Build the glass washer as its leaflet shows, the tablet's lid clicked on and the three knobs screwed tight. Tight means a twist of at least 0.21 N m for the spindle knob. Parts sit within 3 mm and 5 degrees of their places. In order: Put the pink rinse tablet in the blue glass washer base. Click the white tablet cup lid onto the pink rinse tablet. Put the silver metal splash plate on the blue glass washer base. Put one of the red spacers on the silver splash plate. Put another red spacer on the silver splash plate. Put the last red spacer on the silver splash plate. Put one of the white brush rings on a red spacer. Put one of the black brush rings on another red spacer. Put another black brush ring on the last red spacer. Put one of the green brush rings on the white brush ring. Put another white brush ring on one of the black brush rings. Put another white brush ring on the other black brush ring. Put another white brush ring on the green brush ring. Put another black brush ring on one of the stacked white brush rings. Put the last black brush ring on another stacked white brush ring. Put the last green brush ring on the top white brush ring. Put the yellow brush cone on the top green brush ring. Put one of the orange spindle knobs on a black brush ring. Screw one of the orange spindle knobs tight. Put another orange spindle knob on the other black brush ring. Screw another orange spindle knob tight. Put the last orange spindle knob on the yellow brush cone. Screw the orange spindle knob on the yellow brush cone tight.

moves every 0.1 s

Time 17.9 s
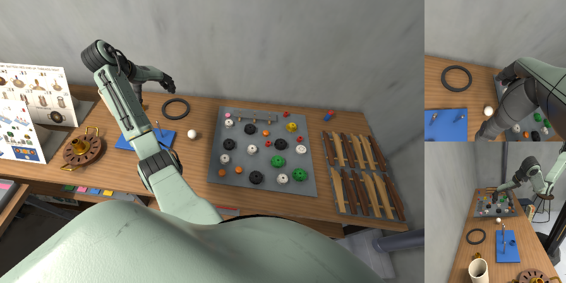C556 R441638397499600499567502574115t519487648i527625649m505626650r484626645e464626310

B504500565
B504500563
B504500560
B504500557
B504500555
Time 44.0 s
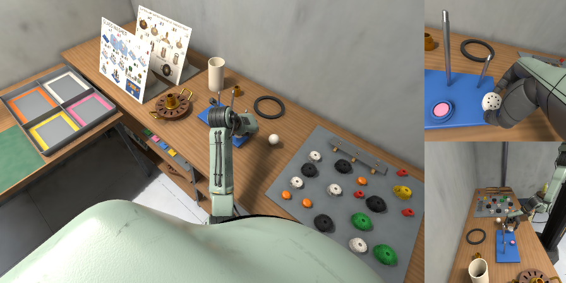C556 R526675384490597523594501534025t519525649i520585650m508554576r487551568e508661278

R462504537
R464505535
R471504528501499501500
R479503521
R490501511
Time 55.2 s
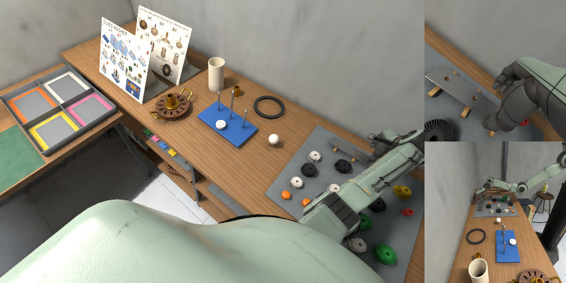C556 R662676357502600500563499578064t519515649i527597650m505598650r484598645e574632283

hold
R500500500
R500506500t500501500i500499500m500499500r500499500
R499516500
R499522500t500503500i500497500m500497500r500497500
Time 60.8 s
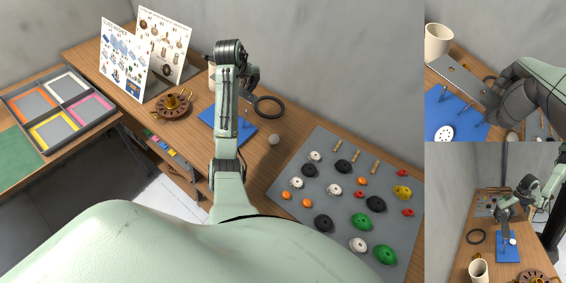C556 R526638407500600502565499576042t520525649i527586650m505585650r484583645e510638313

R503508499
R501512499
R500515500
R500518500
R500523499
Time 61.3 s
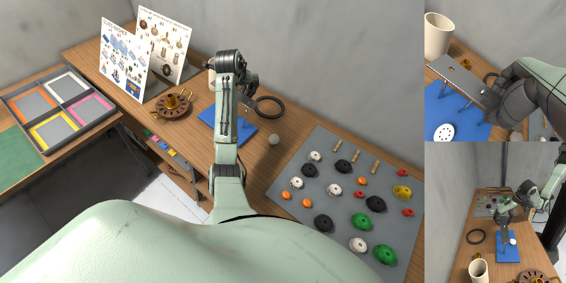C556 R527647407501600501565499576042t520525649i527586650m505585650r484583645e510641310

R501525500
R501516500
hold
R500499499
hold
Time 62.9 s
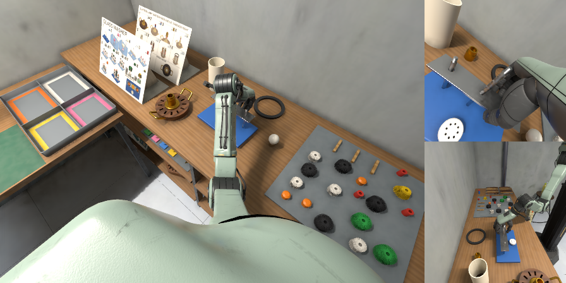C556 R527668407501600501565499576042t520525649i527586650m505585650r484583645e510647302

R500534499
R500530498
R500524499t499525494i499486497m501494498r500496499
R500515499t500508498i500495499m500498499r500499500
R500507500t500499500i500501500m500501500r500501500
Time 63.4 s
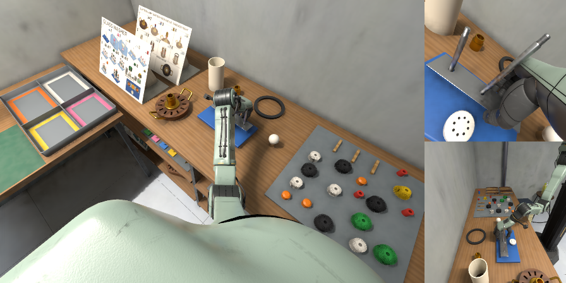C556 R527681407501600501565499576043t520524649i527586650m505585650r484583645e509651297

R500501500
Ri500501500m500501500r500501500
Rt500499500i500502500m500502500r500503500
Rt500496500i500505500m500505500r500508500
Rt499494500i500507500m500508500r500510500
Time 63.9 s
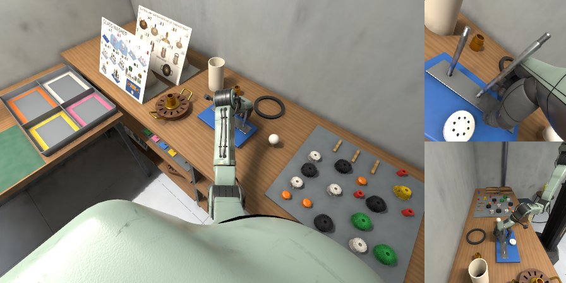C556 R527681407501600501565499576047t520522649i527589650m505588650r484587646e509651297

hold
hold
Rt500499500
R500498500
R501489499
R505480496
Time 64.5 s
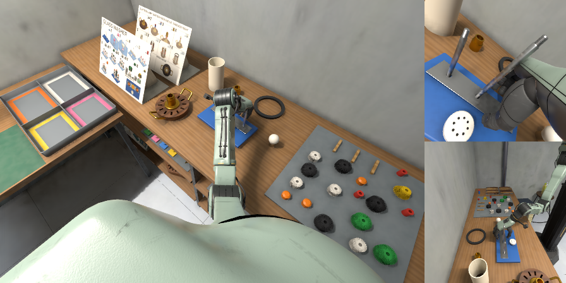C556 R527681407501600501565499576058t519517649i527594650m505595650r484595646e509651297

R517481489
R530487484
R542497483
R547504485
R541505489
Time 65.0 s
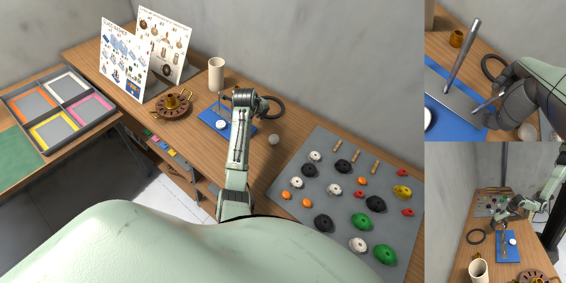C556 R545674399500600501565499576058t519517649i527594650m505595650r484595646e517653293

R529503493
R515502496
hold
hold
hold
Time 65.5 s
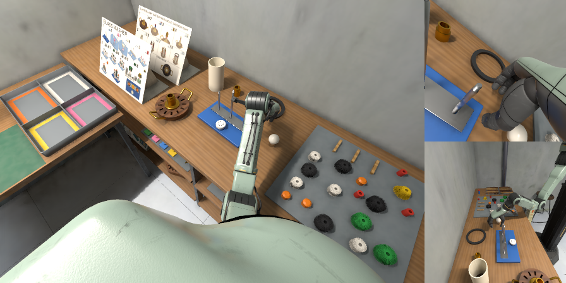C556 R553675397500600501565499576058t519517649i527594650m505595650r484595646e520653292

Ri500502500m500499500
Rt500493501i498509501m500489496r500493498
Rt500482501i496520501m501469477r500473486
Rt500477500i493522500m502462455r501458462
Rt500478498i494520497m503472450r503463447
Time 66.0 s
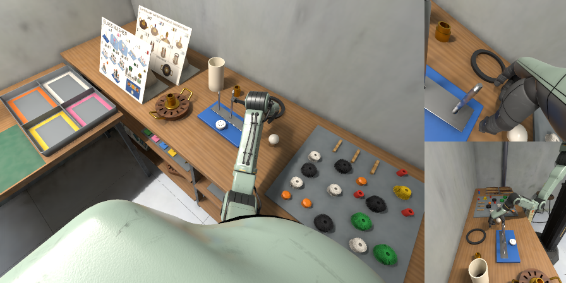C556 R553675397501600501565499576069t519501650i523614651m506564626r485566629e520653292

Rt500486498m502491469r502482452
Rm501497488
Rm500499494
Rm500499495r500500496
R507497496500502500500t500504501i500497500r500500498
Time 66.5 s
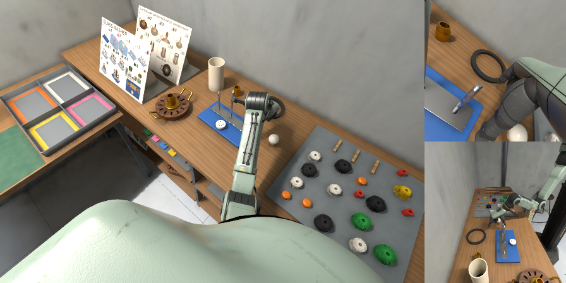C556 R553675397501600501565499576081t519487647i520622650m508553591r487548581e520653292

R518492489501504501500t500507501i500493500
R529487484503506502500t500510501i500491500
R538484481503508502500t500511500i500493499
R543483479503509501500t500511500i500493499
R545484479504510501500t500511500i500492500
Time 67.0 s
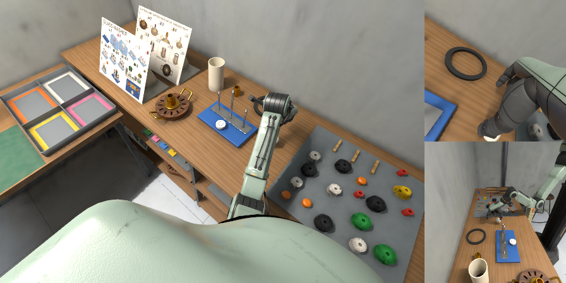C556 R570668389499600506574497567060t520502649i520609650m508553590r487548580e526654289

R546487478504511502500t500511500i500490500
R547489477504510502500t500511500i500489500
R549491476504510501500t500511500i500489500
R549492475504511501500t500510500i500489500
R549493476503511501500t500510500i500489500
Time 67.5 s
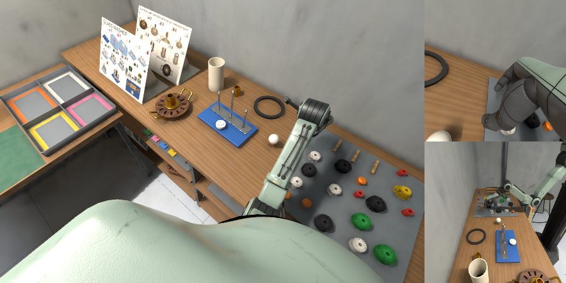C556 R594663378497599514585495553038t520516649i520594650m508553590r487548580e536653285

R549494476503510501500t500509500i500495500
R549498476504510501500t500502500i500496500
R548503475504511501500t500503500
R547507476504511501500i500497500
R547510477504510501500t501512498i501488498m500500497r500501498
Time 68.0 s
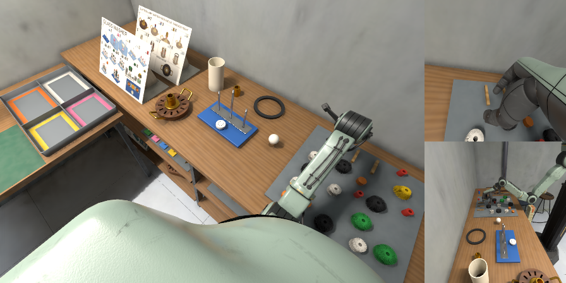C556 R624662364497597523595495532024t520526649i520585650m508552590r487548580e546651281

R547511478504510501500t500502500i500499500m499500500r500501500
R547510478504511501500m500500501r500500501
R547510477504511501500
R546510477504511501500
R545507478504510500500
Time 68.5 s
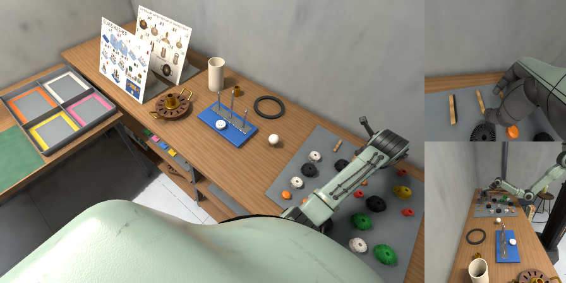C556 R649668353498595530599497514021t520528649i520584650m508553590r487548580e557648277

R545506479504510500500
R545506479504511501500
R545506477504511501500
R546507476504511500500
R547508476504511500500
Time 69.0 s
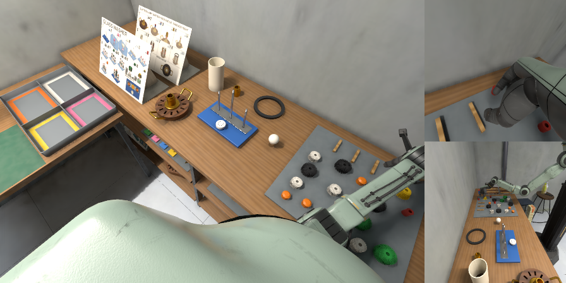C556 R677672339503593538600500492021t519528649i520584650m508553590r487548580e570640275

R542508479504509501500
R532506484503507500500
R519503490501505499500
R507501497
R500500501
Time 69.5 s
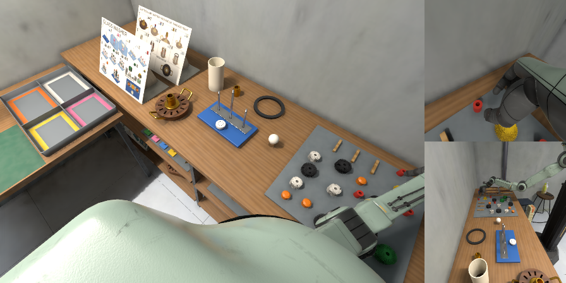C556 R693674331506591541598502481021t519528649i520584650m508553590r487548580e579632273

hold
hold
hold
hold
R500499501
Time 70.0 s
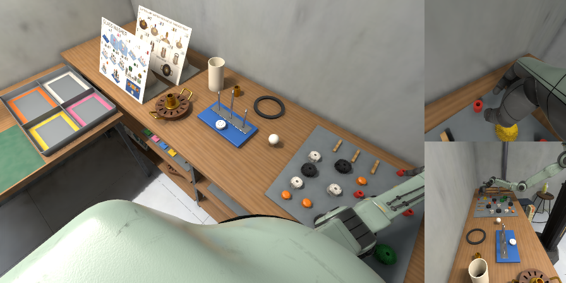C556 R692674332506591541598502481021t519528649i520584650m508553590r487548580e579632273

hold
R500500501
hold
hold
R501510511
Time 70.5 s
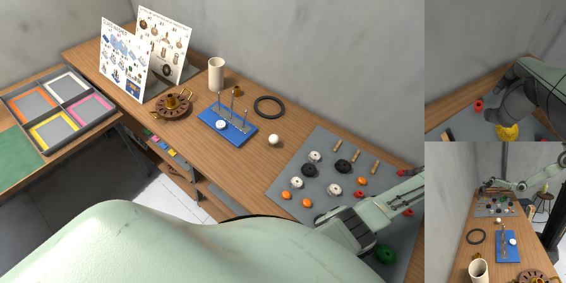C556 R693675333507591541598501481021t519528649i520584650m508553590r487548580e579632274

R503521522t500502500i500498500
R503525521t500504499i500497499m500500499r500500499
R503523513t500508499i500493499m500500497r500500497
R502515506t500502500i500498500m499500500r500500499
R501505501t500502501i500498501m500500501r500500501
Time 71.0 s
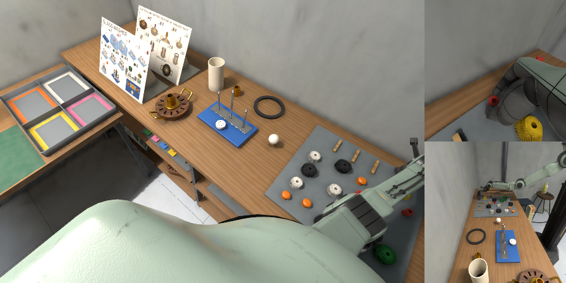C556 R694685340506591541598502481014t520533648i520580650m508552588r487548578e582625279

Rt500502501i500498501
Rt500504500i500496500
Rt500505500i501494500
Rt500505500i501494500
Rt500501500i500499500
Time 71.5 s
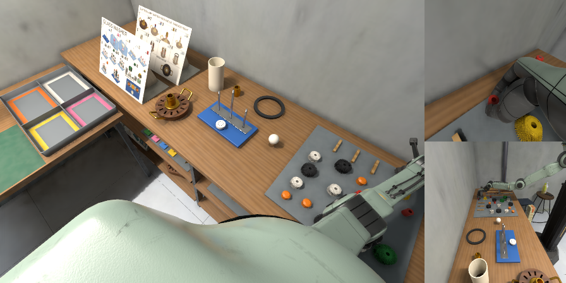C556 R694685340507591541598501481008t520537649i521576651m508552590r487548580e583625279

Rt500506498i500494498m500500499r500500499
Rt501512496i502489496m500499496r500500496
Rt501515495i502485495
R499493500m500500496r500500496
R497480501t501515496m500500496r500500497
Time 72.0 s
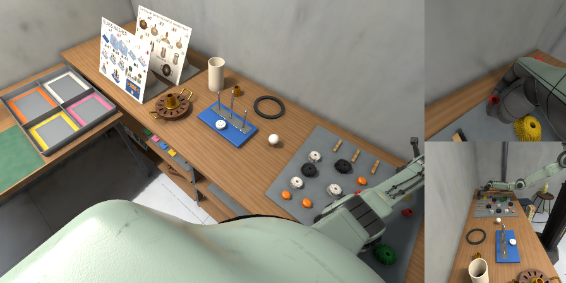C556 R694685340506591541598502481006t520538648i521575650m508552586r487549576e582625279

R490474504501500500500m500500496r500500497
R479477508m500500496r500500497
R471481512m500500496r500501497
R464483516
R458483520t502515496m500500496r500501497
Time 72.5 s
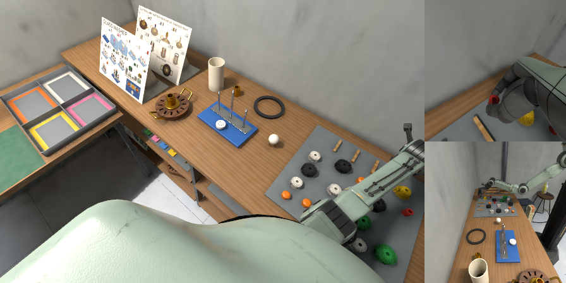C556 R681672345507591542598501481006t519538648i521575650m508552579r487549571e572636279

R456483521
R456483519
R456483518m500502499r500501498
R456482519
R455482520499499501500
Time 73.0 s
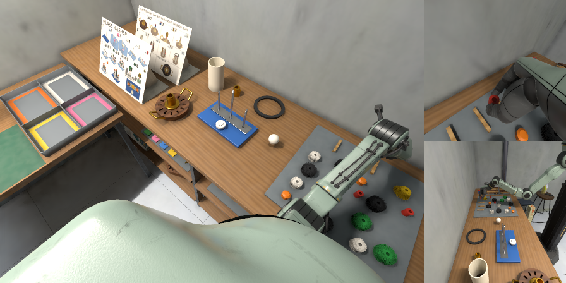C556 R654661356507590542598501481007t520538648i521575650m508554576r486551568e559644282

R454482521
R454483521500499501500
R453484520
R453485520
R453485520
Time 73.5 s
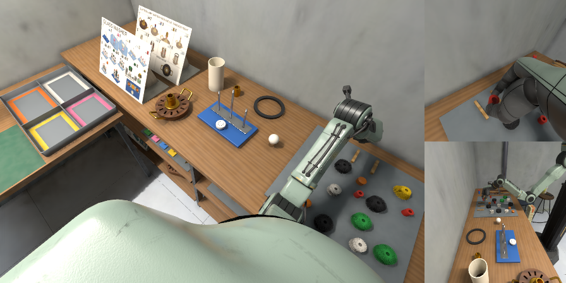C556 R628652367507590542598501481007t520538648i521575650m508554576r487551568e547648287

R453486519
R453486519
R453486520
R454487521
R454487522500499501500
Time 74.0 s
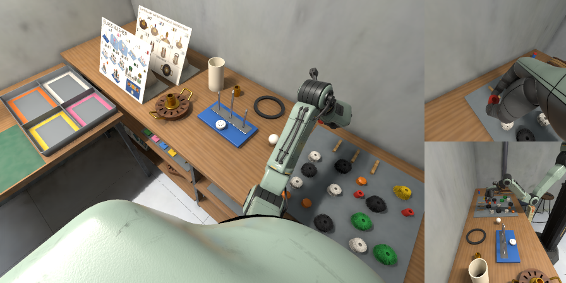C556 R602644377507590542598501482007t520538648i521575650m508554576r487551568e537648294

R454488521
R454488520
R452488520
R452488521
R452489521
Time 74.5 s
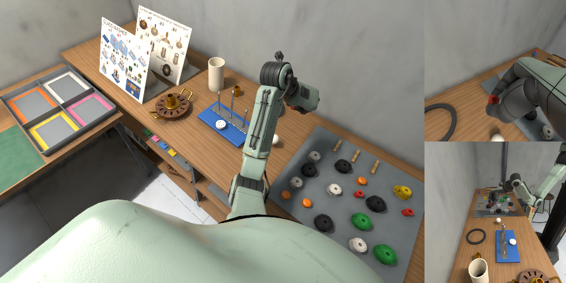C556 R578638387506590542598502482007t520538648i521575650m508554576r487551568e526646302

R452492522
R452494522
R451495521500499500500
R451495521
R451498521
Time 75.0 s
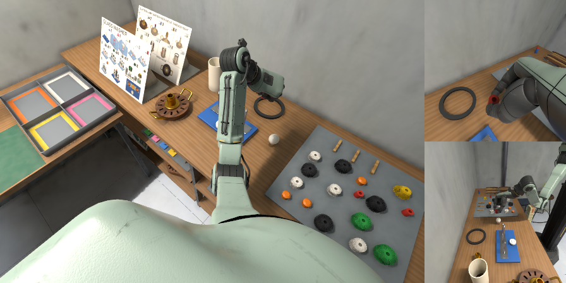C556 R548635400506590542598501482007t520538648i521575650m508554576r487551568e512641310

R452499522500499501500
R452499521
R454499519
R463500515
R474500511
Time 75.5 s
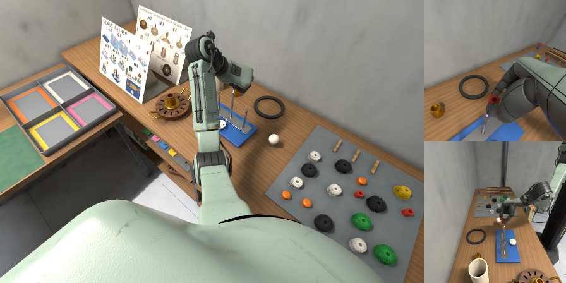C556 R526635409506591542599502483007t520538649i521575650m508554576r487551568e499634316

R487500506
R497500502
hold
hold
hold
hold
